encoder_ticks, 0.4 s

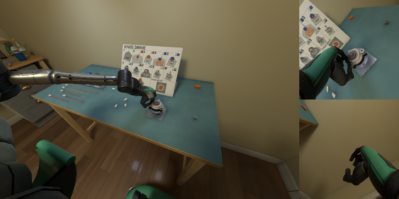R joints 101 117 -112 135 -10 -27 66, 453 -438 132, 62 -33 -71, 78 23 58, 15, tips 17 26 107, 17 68 108, 6 43 74, -10 40 66, -21 39 60. L joints 118 68 -121 126 59 -50 53, 474 190 68, 0 1 -100, -95 30 0, 5, tips 17 -33 106, 18 -60 108, 6 -45 63, -10 -43 56, -22 -42 51. Torso joints 242. Base. Head 22 36. Camera 136 33 449, 67 30 -68, 37 -93 -5
3201,3376,770,3585,1939,1738,2804,15,17,26,107,17,68,108,6,43,74,-10,40,66,-21,39,60,3394,2817,669,3481,2724,1479,2651,5,17,-33,106,18,-60,108,6,-45,63,-10,-43,56,-22,-42,51,242,0,0,2048,2298,2457

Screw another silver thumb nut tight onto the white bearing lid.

3201,3375,770,3585,1939,1737,2803,14,17,26,107,17,68,108,6,44,73,-10,40,66,-21,40,60,3325,2641,749,3467,2670,1074,3282,7,17,-32,106,18,-62,108,6,-45,63,-10,-42,56,-21,-41,52,242,0,0,2048,2298,2457
